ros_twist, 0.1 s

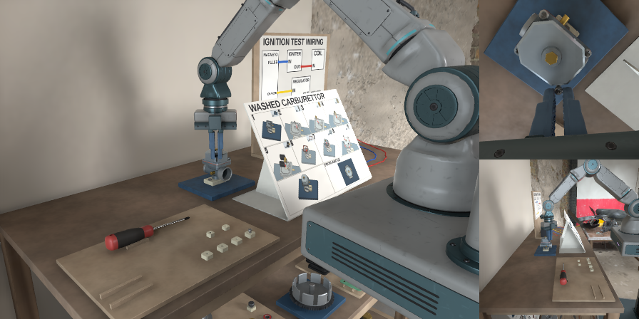R 616 90 114, -1 0 -100, -59 -81 0, 8. Base. Camera -223 633 407, 77 -57 -30, -60 -80 0

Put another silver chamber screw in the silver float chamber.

twist: {linear: {x: -0.001, y: 0.002, z: -0.028}, angular: {x: 0.00, y: 0.00, z: 0.00}}
gripper: {position: 0.000}
cmd_vel: {linear: {x: 0.000, y: 0.000}, angular: {z: 0.00}}
